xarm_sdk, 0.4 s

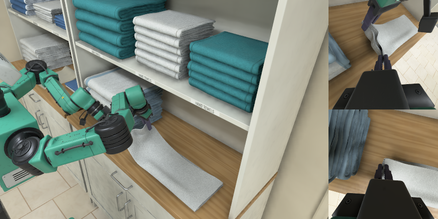R 562 -139 100, 35 12 -93, 15 -99 -7, 6. L 438 -106 112, 37 -60 -71, -56 -75 34, 4. Camera -37 -865 810, 58 60 -55, 72 -69 0
right.set_servo_cartesian([562.5, -138.9, 100.3, -175.8, -21.4, 7.3])
right.set_gripper_position(68)
left.set_servo_cartesian([437.6, -106.5, 112.2, 154.1, -38.2, -19.9])
left.set_gripper_position(48)

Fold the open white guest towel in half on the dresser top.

right.set_servo_cartesian([560.5, -130.1, 76.1, -178.1, -13.1, 8.6])
right.set_gripper_position(71)
left.set_servo_cartesian([438.1, -103.1, 99.5, 155.8, -35.2, -12.7])
left.set_gripper_position(67)
